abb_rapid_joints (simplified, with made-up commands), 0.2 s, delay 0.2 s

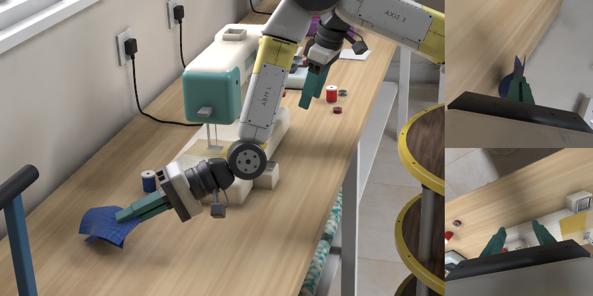R joints -48 22 -38 133 -8 15 28, 511 -82 934, 30 -4 -95, 14 99 0, 64. L joints -5 60 -35 106 9 -49 -58, 757 447 873, 81 47 -34, 18 35 92, 3. Camera 146 1533 1586, 31 -85 -42, -95 -32 -6
T_ROB_R: MoveAbsJ [-48.2,22.2,-37.6,132.7,-7.5,14.9,28.1], v10, fine, tool0;
T_ROB_R: g_MoveTo 64.2;
T_ROB_L: MoveAbsJ [-4.5,59.7,-35.3,106.0,9.3,-48.8,-58.3], v10, fine, tool0;
T_ROB_L: g_MoveTo 3.3;

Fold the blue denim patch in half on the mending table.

T_ROB_L: MoveAbsJ [-1.8,54.8,-31.0,110.7,2.4,-43.2,-53.1], v150, fine, tool0;
T_ROB_L: g_MoveTo 1.0;
